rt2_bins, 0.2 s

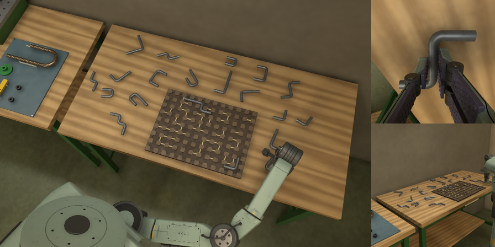R 754 -315 40, 0 0 -100, 100 -5 0, 13. Base. Camera 295 -263 1332, 29 27 -92, 63 -78 -3

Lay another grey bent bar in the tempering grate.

0 126 135 141 128 128 121 254 128 128 128
